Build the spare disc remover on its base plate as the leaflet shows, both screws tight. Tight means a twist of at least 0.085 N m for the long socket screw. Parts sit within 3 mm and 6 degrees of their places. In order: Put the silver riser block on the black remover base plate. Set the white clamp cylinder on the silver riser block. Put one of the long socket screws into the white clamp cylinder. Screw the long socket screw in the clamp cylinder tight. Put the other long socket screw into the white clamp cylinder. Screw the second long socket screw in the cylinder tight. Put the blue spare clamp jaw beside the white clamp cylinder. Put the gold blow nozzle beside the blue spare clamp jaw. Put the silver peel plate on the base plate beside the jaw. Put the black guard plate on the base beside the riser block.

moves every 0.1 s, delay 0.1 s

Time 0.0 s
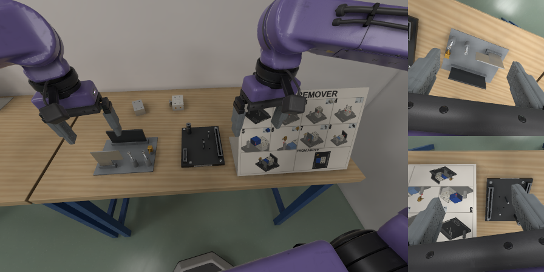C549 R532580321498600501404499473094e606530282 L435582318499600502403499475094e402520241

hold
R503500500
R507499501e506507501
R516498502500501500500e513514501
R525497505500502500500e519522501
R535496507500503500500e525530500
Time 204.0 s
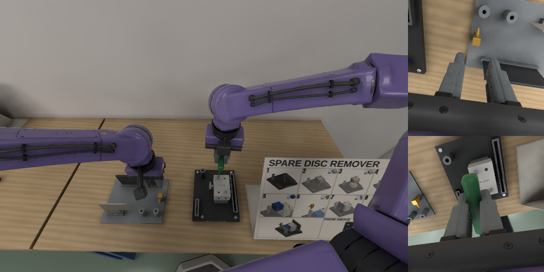C549 R515617323501600499600499492017e592537303 L461635311500600502400500502032e399543268

R500507501
R501507501
hold
hold
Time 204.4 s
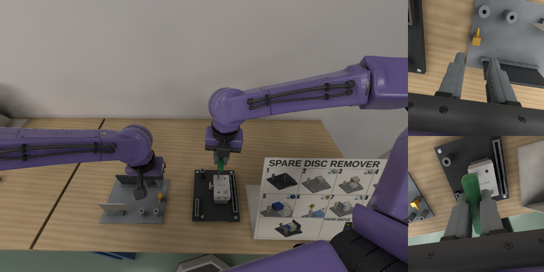C549 R515619324501600499600499492017e592538304 L461635311500600502400500502032e399543268

hold
hold
R500499499
R500499498
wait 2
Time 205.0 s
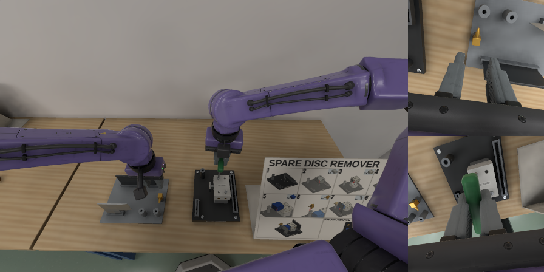C549 R515620323501600499600499492017e592538304 L461635311500600502400500502032e399543268

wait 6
R500499499
hold
hold
R500499500
hold
hold
R500499500
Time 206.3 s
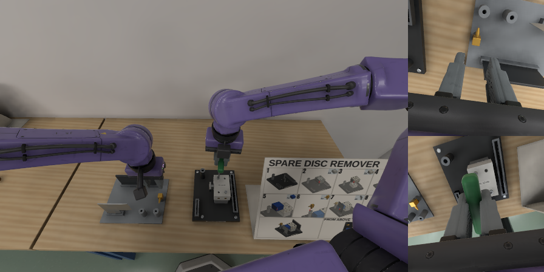C549 R515620323501600499600499492017e592538303 L461635311500600502400500502032e399543268

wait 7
R500501500
hold
R500502500
R500502500
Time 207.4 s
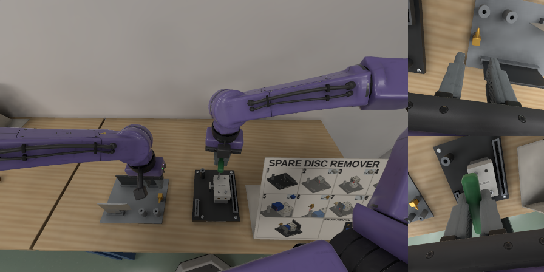C549 R515620323501600499600499492017e592538303 L461635311500600502400500502032e399543268

hold
R500502499
hold
R500502499
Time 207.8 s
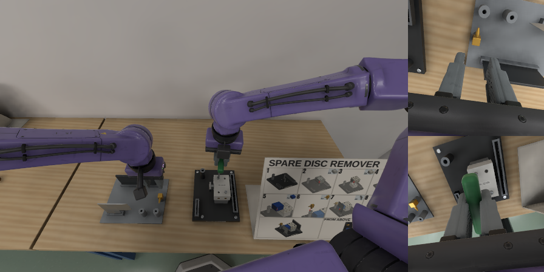C549 R515620323501600500600499492017e592538304 L461635311500600502400500502032e399543268

R500502500
hold
R500501500
R500500500500500500500 L500500500
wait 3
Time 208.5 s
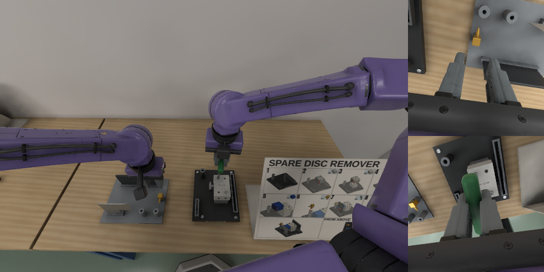C549 R515620323501600500600499492017e592538304 L461635311500600502400500502032e399543268

hold
hold
R500501500
hold
R500502500
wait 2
R500501501
hold
R500502501
hold
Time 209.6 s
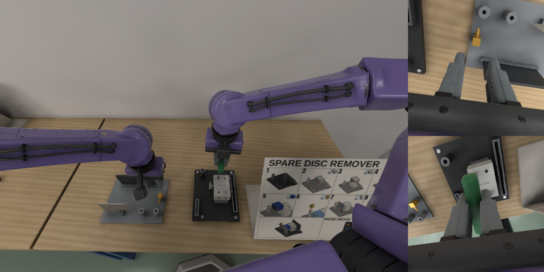C549 R515620323501600499600499492017e592538304 L461635311500600502400500502032e399543268

hold
R500501500
hold
R500502500
R500502499
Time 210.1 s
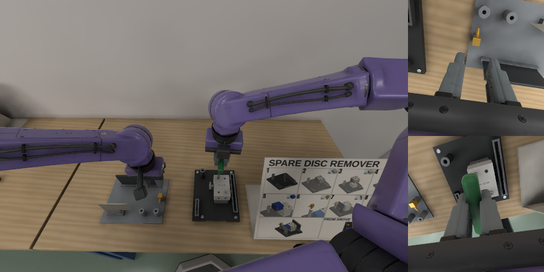C549 R515620323501600500600499492017e592538304 L461635311500600502400500502032e399543268

hold
R500501499
hold
R500502500
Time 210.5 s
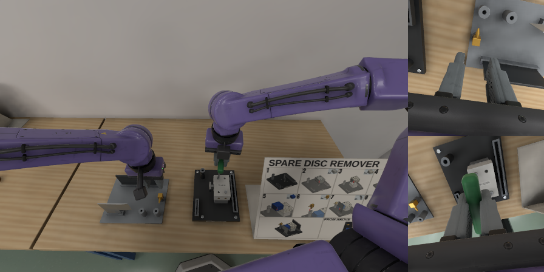C549 R515620323501600500600499492017e592537304 L461635311500600502400500502032e399543268

hold
hold
hold
R501501500
R501502500
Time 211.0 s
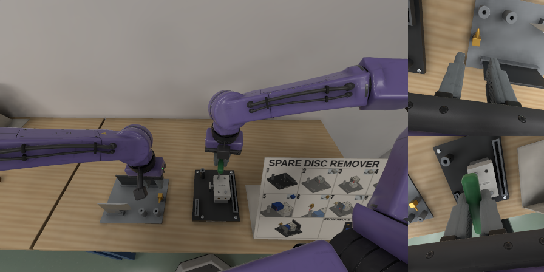C549 R515620323501600500600499492017e592538304 L461635311500600502400500502032e399543268

hold
hold
R500502500
hold
hold
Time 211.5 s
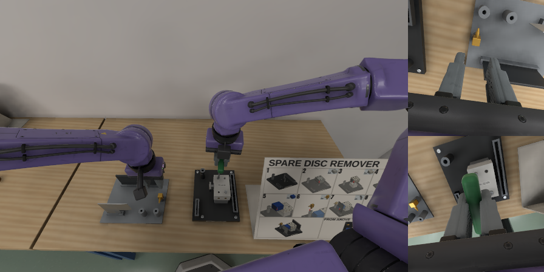C549 R515620323501600500600499492017e592538304 L461635311500600502400500502032e399543268

hold
R499501500
hold
R499502500
hold
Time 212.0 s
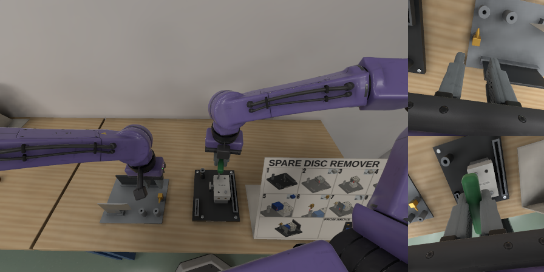C549 R515620323501600500600499492017e591537304 L461635311500600502400500502032e399543268

R500502500
hold
hold
hold
R500501500
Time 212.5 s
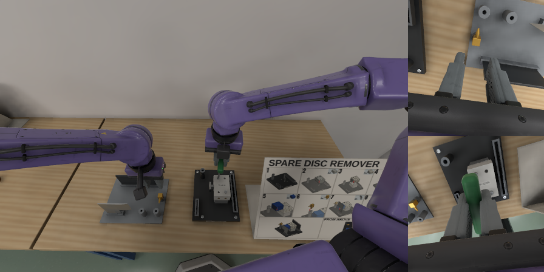C549 R515620323501600500600499492017e592537304 L461635311500600502400500502032e399543268

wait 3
R500499500
R500498500
R501497499501500501500
R501497499
R501497499
R500498499501500500500
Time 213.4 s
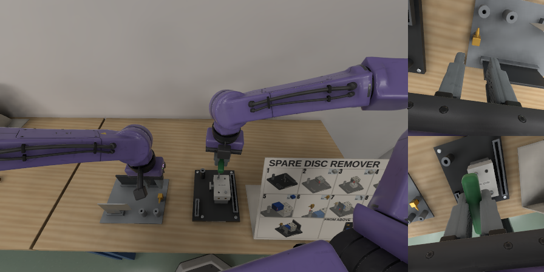C549 R515620323500600501600500492017e593537303 L461635311500600502400500502032e399543268

hold
hold
hold
hold
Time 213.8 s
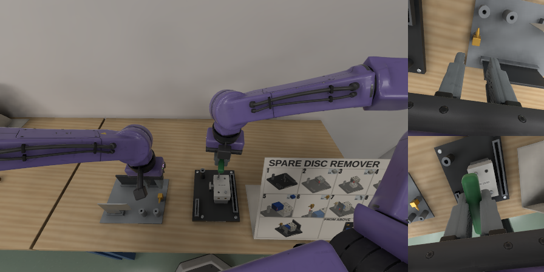C549 R515619323500600501600500492017e593537303 L461635311500600502400500502032e399543268

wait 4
R500500499
R500501499
R500502499
R500503500
R500503500
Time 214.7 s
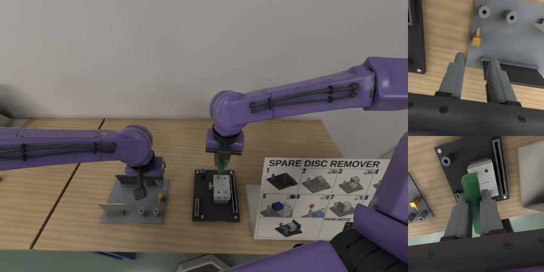C549 R515620323500600501600500492017e593537303 L461635311500600502400500502032e399543268

R500503501
R501503500
R501503500
hold
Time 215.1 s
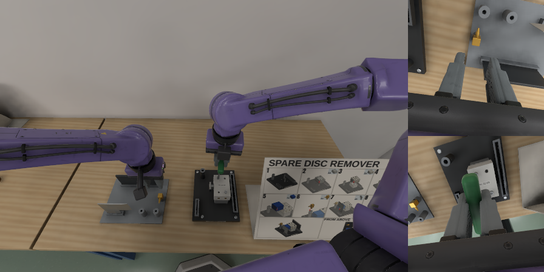C549 R515620323500600501600500492017e592537303 L461635311500600502400500502032e399543268

hold
hold
R501502501
R500500501500500500500
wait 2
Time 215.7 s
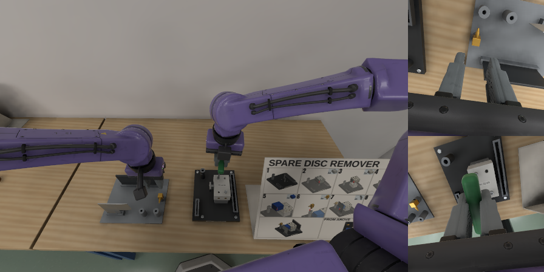C549 R515620323500600501600500492017e593537303 L461635311500600502400500502032e399543268

R500500500
hold
hold
hold
hold
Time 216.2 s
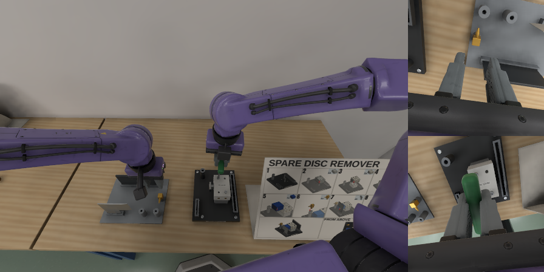C549 R515620323500600502600500492017e593537303 L461635311500600502400500502032e399543268

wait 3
R500501500
hold
R500502500
R500502500500502500500
R500502500500505500500
R500502501499508500500
R500502501499510500500
R500502500500511500500
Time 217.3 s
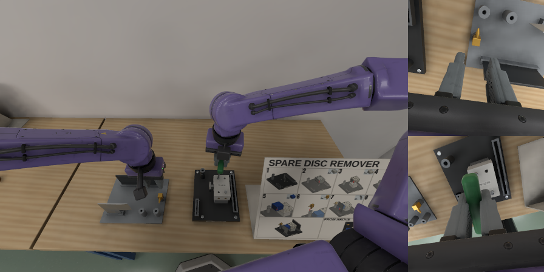C549 R515620323500600501599500484017e592537303 L461635311500600502400500502032e399543268

R500501500500511500500
R500502500500511500500
R500502499500510500500
R500502500500510500500
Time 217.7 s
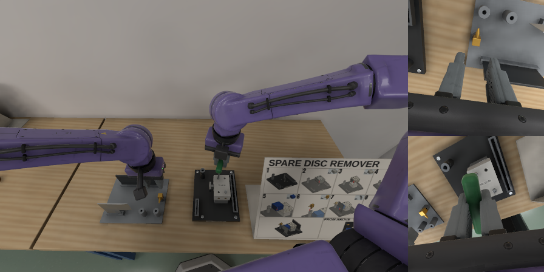C549 R515620323500600501596500472017e591535302 L461635311500600502400500502032e399543268

R500501500500510500500
R500501499500511500500
R500502499500511500500
R500502500500511500500
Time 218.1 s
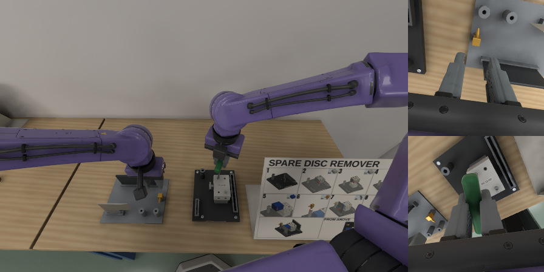C549 R515620323500600501592500461017e590533301 L461635311500600502400500502032e399543268

R500502501499510500500
R500501501499511500500
R500502500500510500500
R500502500500511500500
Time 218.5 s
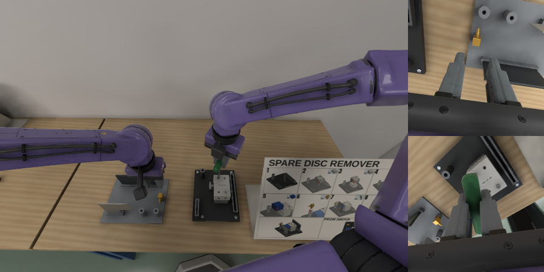C549 R515620323500600501587500450017e589532300 L461635311500600502400500502032e399543268

R501501500500510500500
R501502499500511500500
R501501500500511500500
R501502500500511500500
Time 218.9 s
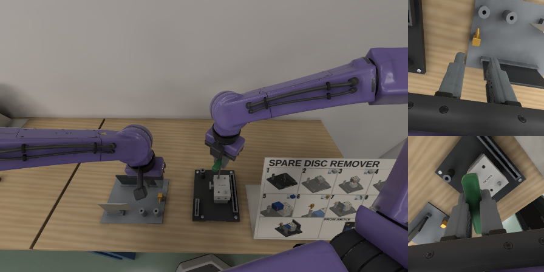C549 R515620323500600501580500440017e588530299 L461635311500600502400500502032e399543268

R500502499500510500500
R499502500500510499500
R499502499500510499500
R500501501499511500500
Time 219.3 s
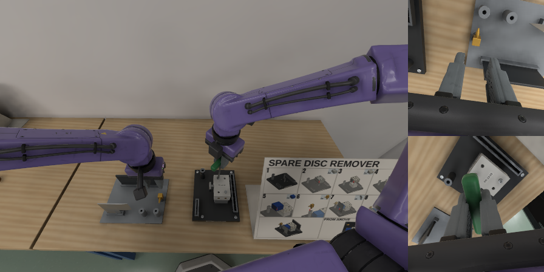C549 R515620323501600501572500431017e587528298 L461635311500600502400500502032e399543268

R500502500500511500500
R500502500500511500500
R501502500500510500500
R501501499500510500500
